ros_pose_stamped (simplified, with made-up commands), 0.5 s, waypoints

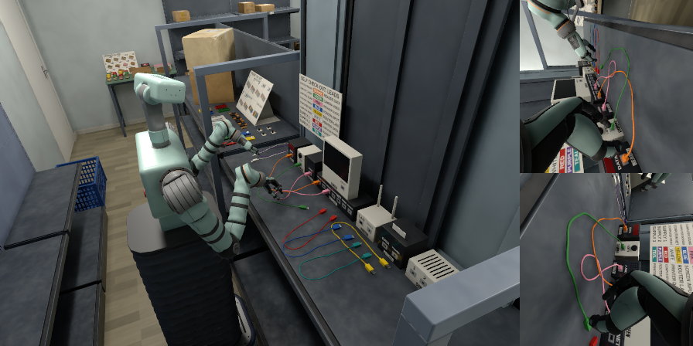R 421 -60 65, 45 -45 -77, 71 71 0, 18, tips 13 18 104, 13 61 105, 5 37 62. L 436 260 116, 67 17 -72, -25 97 0, 14, tips 13 -21 104, 13 -58 105, 5 -37 62. Base. Camera -10 -1087 882, 27 80 -53, 93 -36 -7
right_pose: {position: {x: 0.4211, y: -0.0604, z: 0.0652}, orientation: {x: 0.359, y: 0.869, z: -0.130, w: 0.315}}
right_gripper: {position: 0.0180}
right_thumb: {thumb_x: 0.0129, thumb_y: 0.0180, thumb_z: 0.1043}
right_index: {index_x: 0.0128, index_y: 0.0606, index_z: 0.1051}
right_middle: {middle_x: 0.0055, middle_y: 0.0366, middle_z: 0.0623}
left_pose: {position: {x: 0.4359, y: 0.2597, z: 0.1158}, orientation: {x: -0.115, y: 0.921, z: 0.047, w: 0.369}}
left_gripper: {position: 0.0143}
left_thumb: {thumb_x: 0.0129, thumb_y: -0.0207, thumb_z: 0.1040}
left_index: {index_x: 0.0130, index_y: -0.0585, index_z: 0.1050}
left_middle: {middle_x: 0.0051, middle_y: -0.0366, middle_z: 0.0618}
base: {forward: 0.0000, left: 0.0000, turn_left: 0.000}

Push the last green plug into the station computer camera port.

right_pose: {position: {x: 0.4933, y: -0.1064, z: 0.0700}, orientation: {x: 0.412, y: 0.827, z: -0.173, w: 0.341}}
right_gripper: {position: 0.0181}
right_thumb: {thumb_x: 0.0130, thumb_y: 0.0173, thumb_z: 0.1046}
right_index: {index_x: 0.0129, index_y: 0.0605, index_z: 0.1050}
right_middle: {middle_x: 0.0054, middle_y: 0.0367, middle_z: 0.0624}
left_pose: {position: {x: 0.4362, y: 0.2588, z: 0.1163}, orientation: {x: -0.115, y: 0.921, z: 0.048, w: 0.369}}
left_gripper: {position: 0.0146}
left_thumb: {thumb_x: 0.0127, thumb_y: -0.0207, thumb_z: 0.1040}
left_index: {index_x: 0.0125, index_y: -0.0589, index_z: 0.1051}
left_middle: {middle_x: 0.0047, middle_y: -0.0370, middle_z: 0.0618}
